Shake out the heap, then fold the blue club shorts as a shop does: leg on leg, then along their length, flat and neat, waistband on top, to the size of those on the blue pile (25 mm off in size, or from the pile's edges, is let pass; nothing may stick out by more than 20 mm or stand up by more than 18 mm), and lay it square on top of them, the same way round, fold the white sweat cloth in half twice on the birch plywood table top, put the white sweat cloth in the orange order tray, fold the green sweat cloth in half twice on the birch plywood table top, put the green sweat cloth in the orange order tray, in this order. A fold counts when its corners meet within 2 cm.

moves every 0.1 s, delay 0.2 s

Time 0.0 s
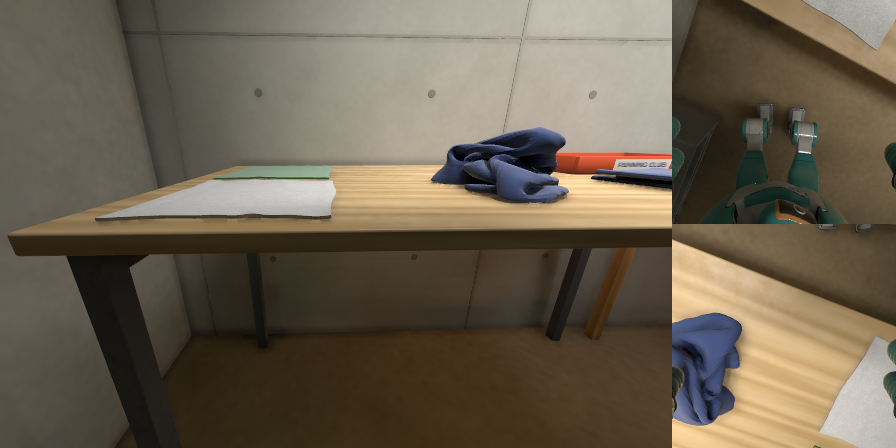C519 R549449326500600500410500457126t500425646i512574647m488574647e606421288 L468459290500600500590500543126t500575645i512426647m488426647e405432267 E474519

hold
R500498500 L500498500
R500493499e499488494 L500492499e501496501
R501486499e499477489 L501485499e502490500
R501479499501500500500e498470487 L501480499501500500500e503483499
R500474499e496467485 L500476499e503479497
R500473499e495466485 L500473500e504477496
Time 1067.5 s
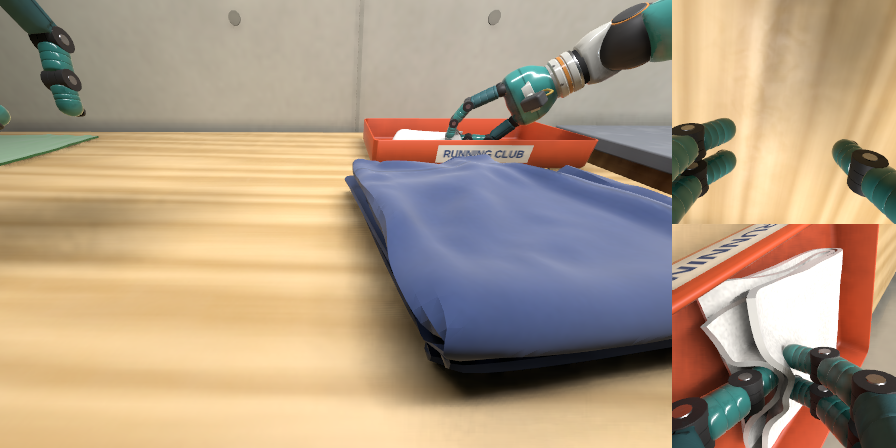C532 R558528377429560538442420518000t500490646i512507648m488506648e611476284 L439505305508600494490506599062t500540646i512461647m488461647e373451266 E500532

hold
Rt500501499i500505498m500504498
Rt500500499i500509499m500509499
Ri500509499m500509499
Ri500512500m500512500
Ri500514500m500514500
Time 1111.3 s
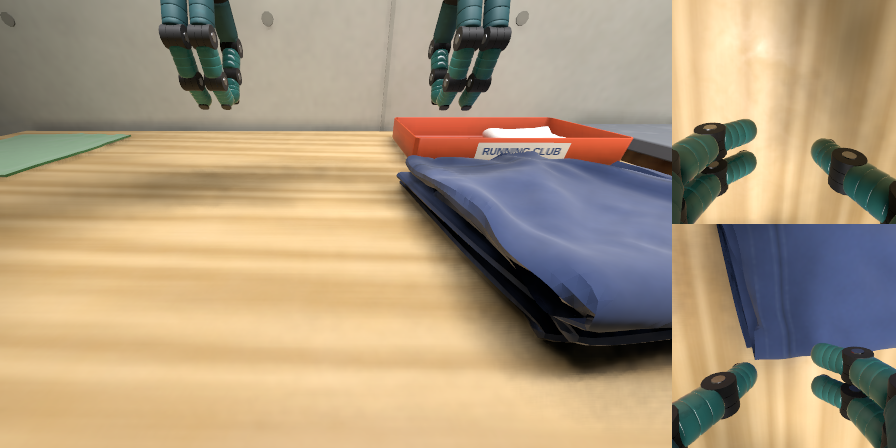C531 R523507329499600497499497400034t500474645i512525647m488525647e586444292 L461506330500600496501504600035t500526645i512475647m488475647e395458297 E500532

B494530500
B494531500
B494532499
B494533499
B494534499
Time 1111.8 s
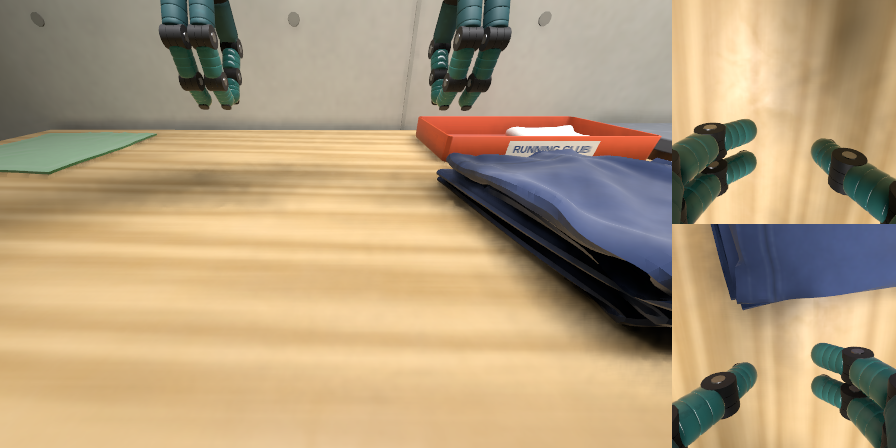C532 R529507327499600497499497400034t500474645i512525647m488525647e591444290 L467506328499600496501504600035t500526645i512475647m488475647e400458294 E500532

B493536499
B493537499
B493537499
B493538499
B493539500
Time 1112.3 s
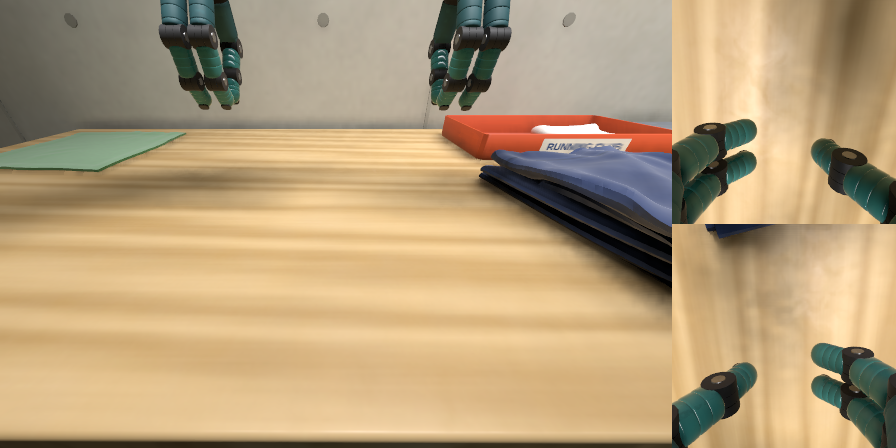C531 R526506327500600497499497400034t500474645i512525647m488525647e588443289 L464505327500600496501504600035t500526645i512475647m488475647e397457294 E500532

B493540500
B493540499
B493540499
B492540499
B492540499
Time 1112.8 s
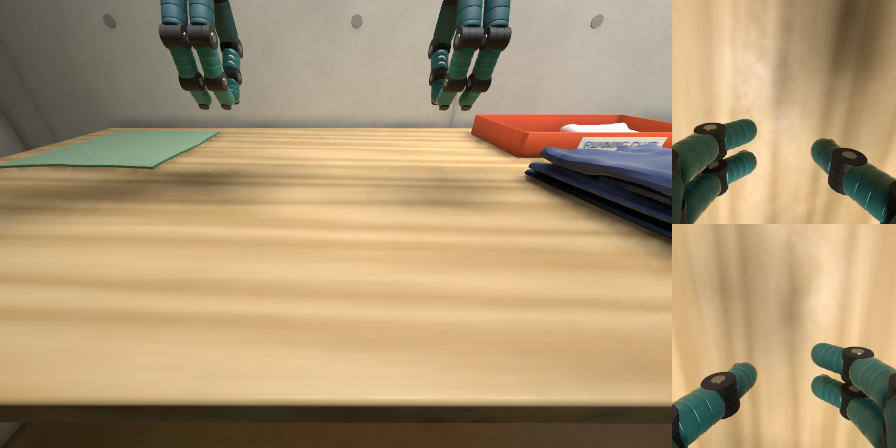C532 R524504328500600497500497400034t500474645i512525647m488525647e587441291 L462503327500600496500504600035t500526645i512475647m488475647e395455294 E500532

B492541499
B493541499
B493541499
B493541499
B492540499
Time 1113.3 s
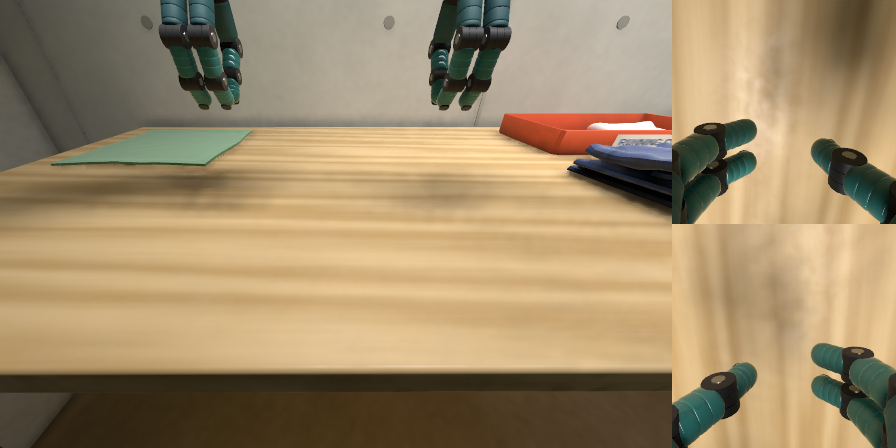C531 R527504328500600497499497400034t500474645i512525647m488525647e589442291 L465504328500600496500504600035t500526645i512475647m488475647e398456295 E500532

B492540499
B492540499
B493540499
B493539500
B493538500
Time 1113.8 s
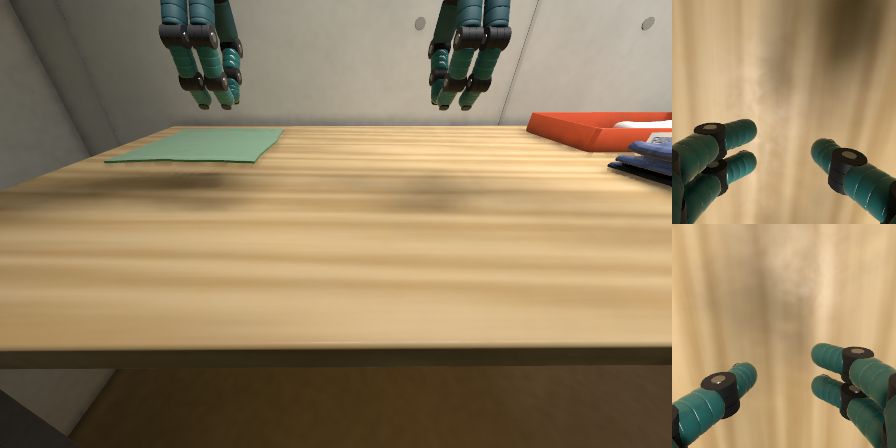C533 R523507323499600497500497400034t500474645i512525647m488525647e585444286 L461506323500600496500504600035t500526645i512475647m488475647e394458289 E500532

B493537499
B493536499
B494535499
B494535499
B494534499
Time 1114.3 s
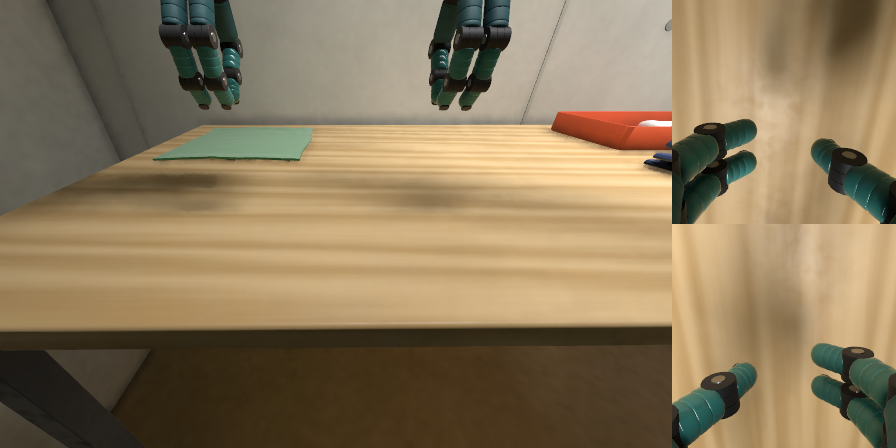C532 R528504327500600497500497400034t500474645i512525647m488525647e590441290 L466504327500600496500504600035t500526645i512475647m488475647e399456294 E500532

B494532500
B494530500
B494530499
B495529499
B495527499
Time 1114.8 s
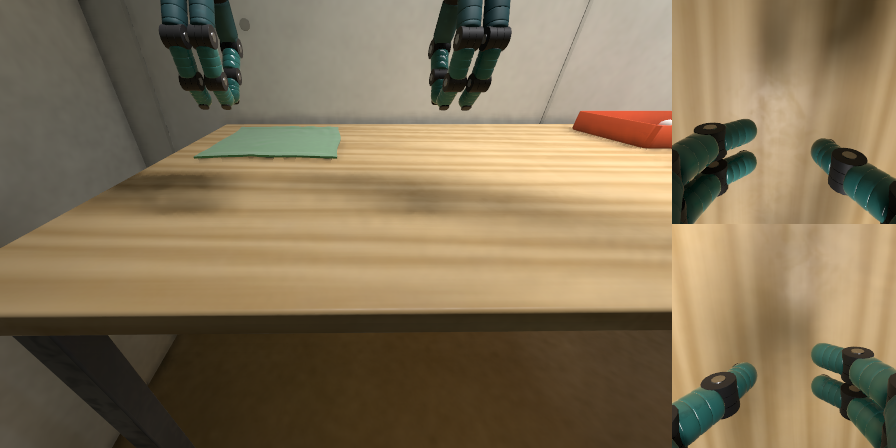C532 R526508328500600497500497400034t500474645i512525647m488525647e590445292 L464508327500600496499504600035t500526645i512475647m488475647e399460293 E500532

B495525500
B496524500
B496523499
B496521499
B496519500
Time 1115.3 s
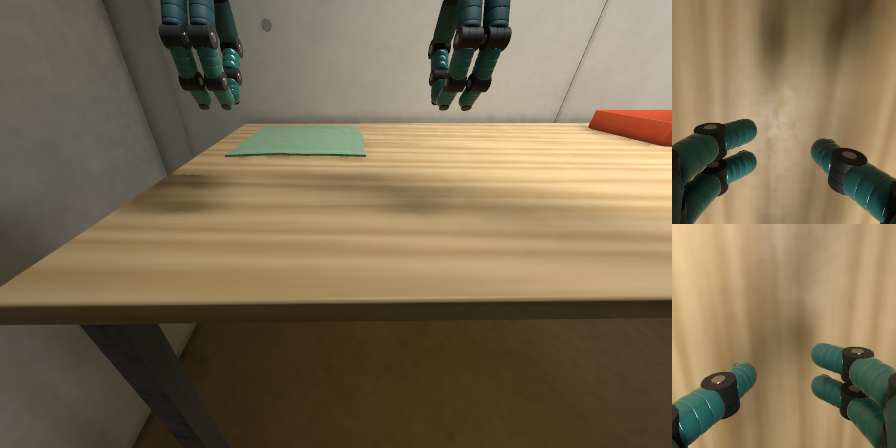C532 R524506327500600497499497400034t500474645i512525647m488525647e588443290 L462506327500600496501504600035t500526645i512475647m488475647e397458295 E500532

B497517500
B497515500
B498514500
B498512500
B498510499
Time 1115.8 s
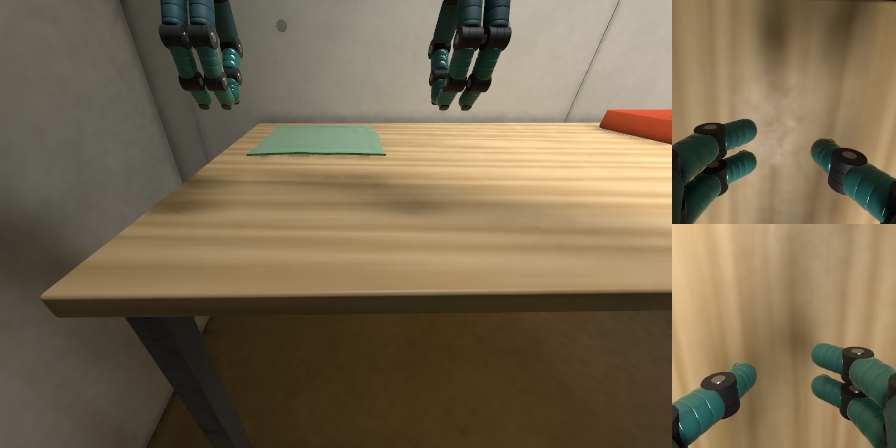C532 R525503329500600497500497400034t500474645i512525647m488525647e588440293 L463503329500600496500504600035t500526645i512475647m488475647e397454295 E500532

B498508499
B499507500
B499505500
hold
hold
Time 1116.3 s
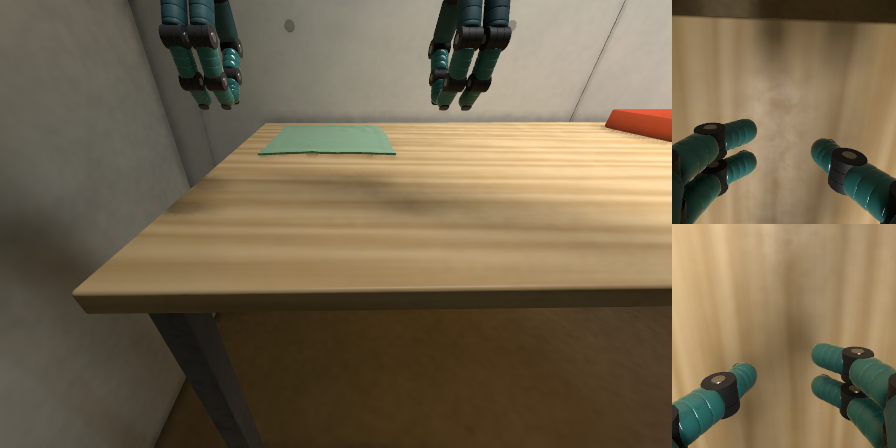C532 R531504327500600497501497400034t500474645i512525647m488525647e595441291 L469504326500600496499504600035t500526645i512475647m488475647e404456291 E500532

hold
hold
hold
hold
B504504499
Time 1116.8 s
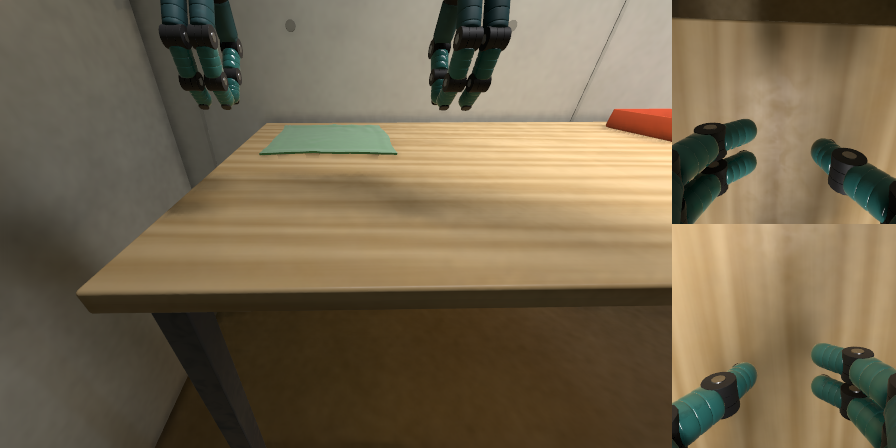C532 R531504327500600497501497400034t500474645i512525647m488525647e596441291 L469504326500600496499504600035t500526645i512475647m488475647e405456292 E500532

B510510498
B516515498
B516515498
B509509499
hold
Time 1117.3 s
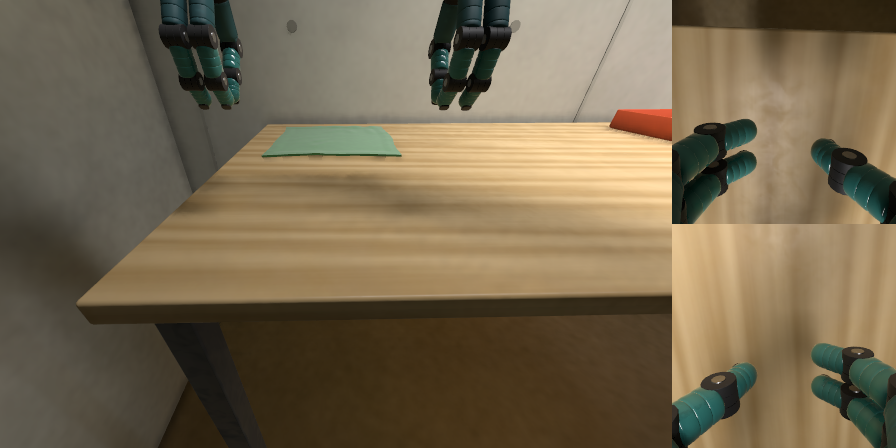C532 R529507332499600497500497400034t500474645i512525647m488525647e593444296 L467506331500600496500504600035t500526645i512475647m488475647e401458299 E500532

hold
hold
hold
hold
hold
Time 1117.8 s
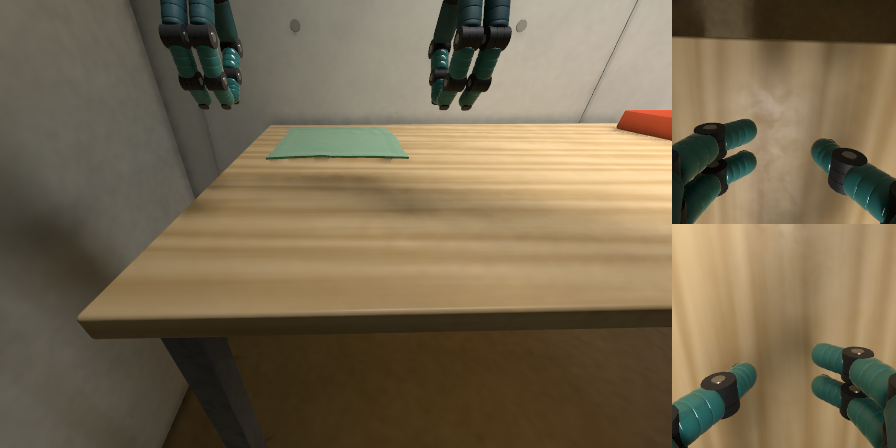C532 R531505330499600497500497400034t500474645i512525647m488525647e595442293 L469504330500600496500504600035t500526645i512475647m488475647e404456297 E500532

hold
R500502507501500500500 L501502508501500500500
R499505516 L502505518
R498508526502501500500 L503508527502501500500
R499511533503501500500 L504510533504501500500
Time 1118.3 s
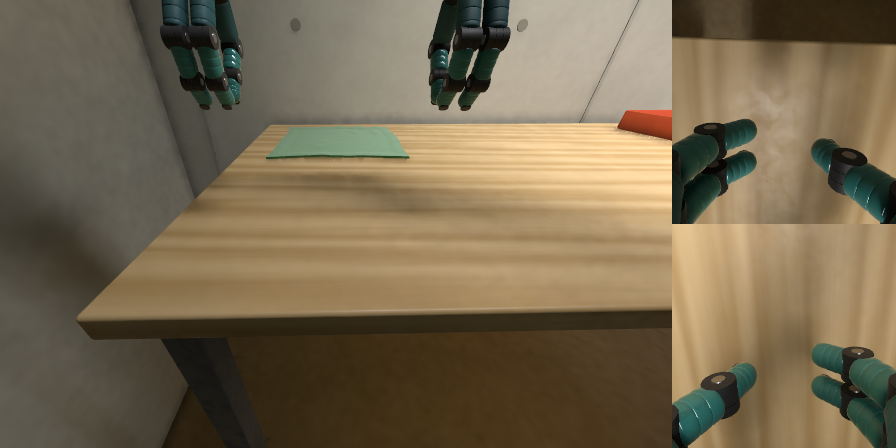C532 R531505332499600497499497400034t500474645i512525647m488525647e594443294 L469505332500600497500503600035t500526645i512475647m488475647e406457297 E500532

R499512535504501500500 L504511536504501500500
R499513535504501500500 L504512536504501500500
R500513535504500499500 L504514535504501500500
R501515534504500499500 L503515535504501499500
R501516533 L502516535
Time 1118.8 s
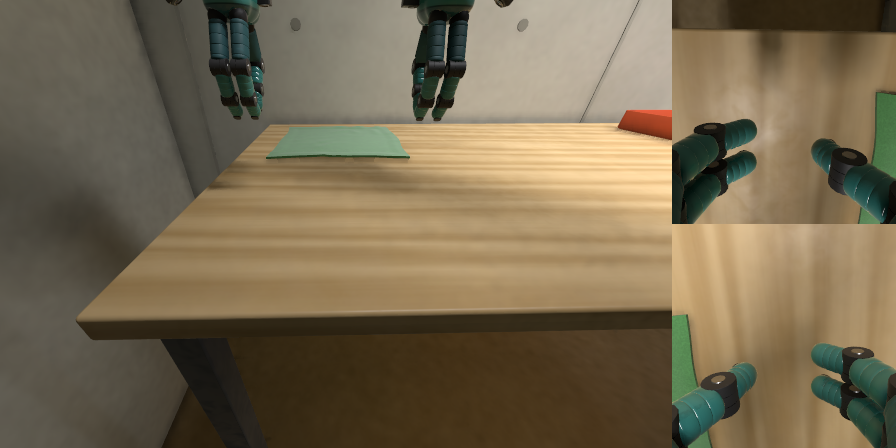C533 R531514347500600502499502400034t500474645i512525647m488525647e586450297 L471513347500600502501498600035t500526645i512475647m488475647e416462298 E500532

R501517532 L502517534502500500500
R501518532 L503519534
R501519531 L503519532
R501516525 L501516526
R500511518 L501512519
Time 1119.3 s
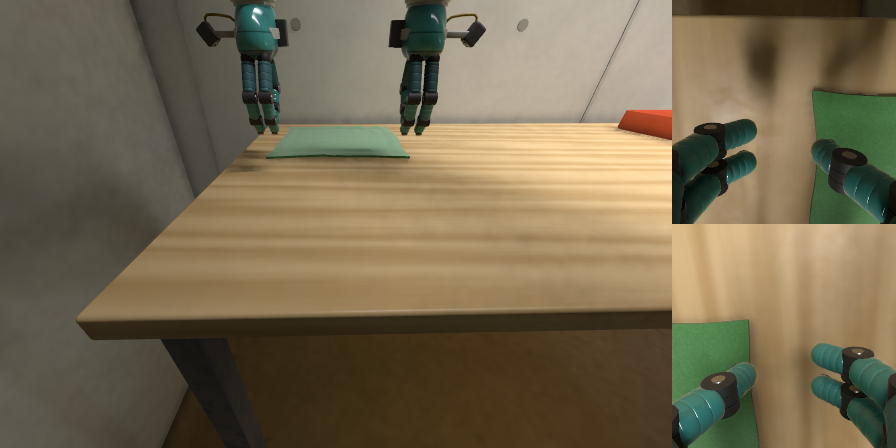C533 R531523365500600504499504400034t500474645i512525647m488525647e571459302 L473523366500600505502495600035t500526645i512475647m488475647e433467302 E500532

R500506510 L501506510
hold
L500500500
hold
L499501500
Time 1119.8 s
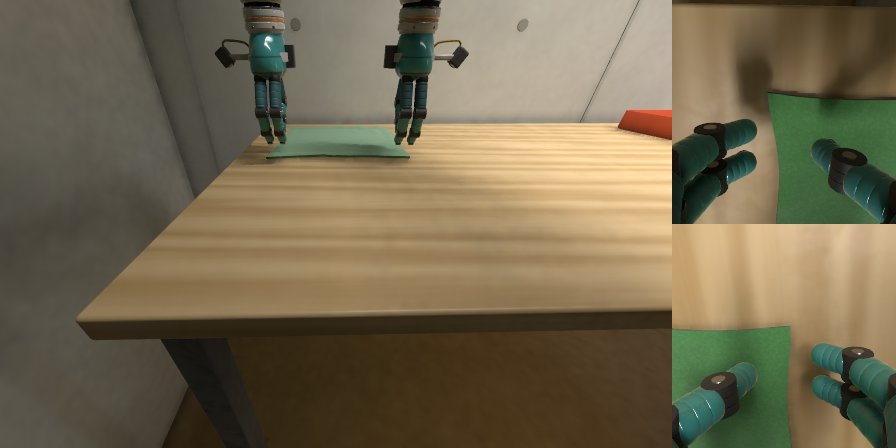C533 R531527372500600505499505400034t500474645i512525647m488525647e565462302 L473527373500600505502495600035t500526645i512475647m488475647e441468302 E500532

R500504501 L499504500
R499508502 L499508501500499500500
R498510503 L499510501
R498509503 L499510501500499500500
R498509503 L499510501
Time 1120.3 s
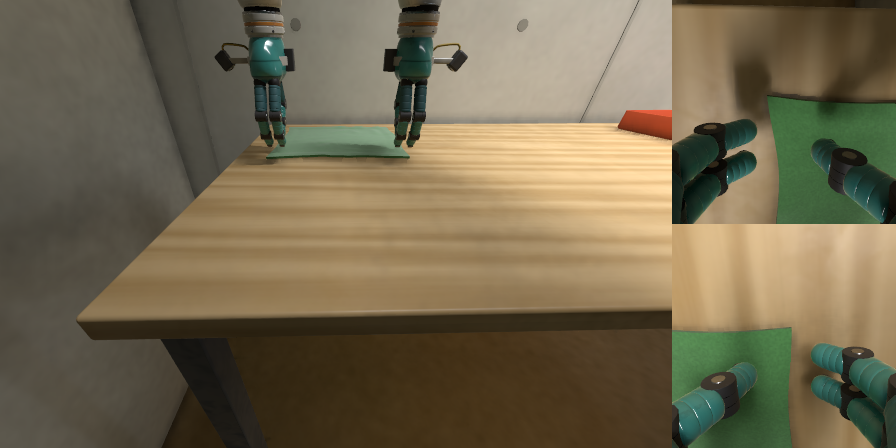C533 R531529373500600505499505400034t500474645i512525647m488525647e563464303 L473529373500600505501495600035t500526645i512475647m488475647e441469302 E500532

R498509502500499500500 L500509501500499500500
L500506501
R500502501
hold
hold
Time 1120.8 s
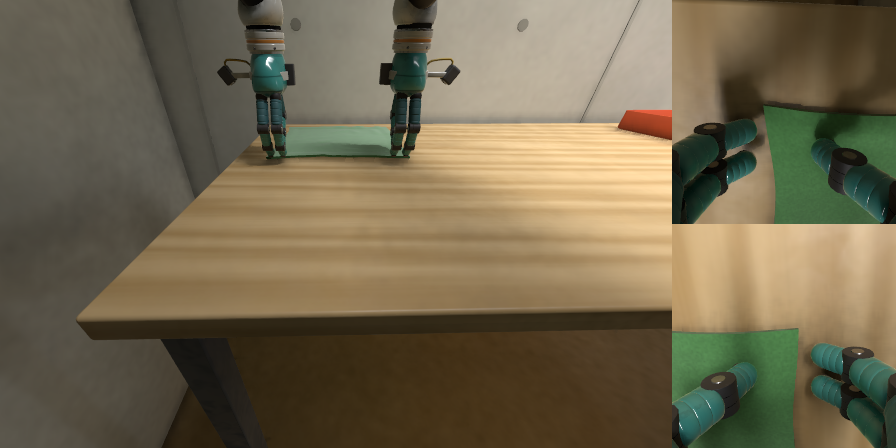C533 R530533374500600505500505400034t500474645i512525647m488525647e560466303 L472533373500600505499495600035t500526645i512475647m488475647e443471302 E500532

hold
R500501500 L500501500
R500502500 L500503499
R500503501 L500504499
R500504501 L500504500
